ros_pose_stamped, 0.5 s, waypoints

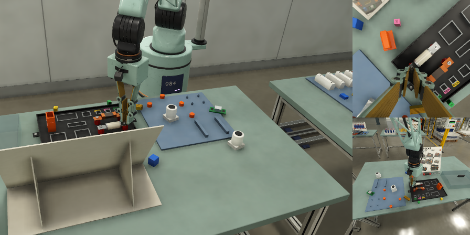R 605 -393 856, 0 0 -100, -76 -65 0, 13. Base. Camera 1671 -719 1617, -74 37 -56, 38 92 10
pose: {position: {x: 0.6049, y: -0.3925, z: 0.8564}, orientation: {x: -0.909, y: 0.417, z: -0.002, w: 0.001}}
gripper: {position: 0.0133}
base: {forward: 0.0000, left: 0.0000, turn_left: 0.000}

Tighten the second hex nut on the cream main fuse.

pose: {position: {x: 0.6041, y: -0.3935, z: 0.8563}, orientation: {x: -0.931, y: 0.365, z: -0.001, w: 0.001}}
gripper: {position: 0.0003}
